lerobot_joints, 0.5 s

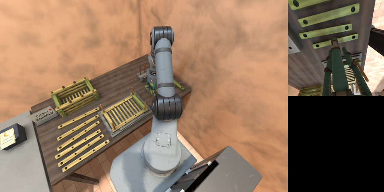R joints 46 -13 54 105 -6 24 21, 479 -313 55, 0 0 -100, -87 -50 0, 47. Torso joints 856. Base. Camera -1 125 861, 48 -35 -80, -59 -80 0
{"j1.pos": 46.0, "j2.pos": -13.1, "j3.pos": 53.9, "j4.pos": 105.1, "j5.pos": -6.0, "j6.pos": 24.4, "j7.pos": 21.2, "grip.pos": 37, "t1.pos": 856.5, "forward.pos": 0.0, "left.pos": 0.0, "turn_left.pos": 0.0}

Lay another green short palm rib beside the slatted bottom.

{"j1.pos": 45.7, "j2.pos": -12.7, "j3.pos": 59.0, "j4.pos": 103.0, "j5.pos": -5.1, "j6.pos": 20.7, "j7.pos": 22.0, "grip.pos": 37, "t1.pos": 856.5, "forward.pos": 0.0, "left.pos": 0.2, "turn_left.pos": 0.0}
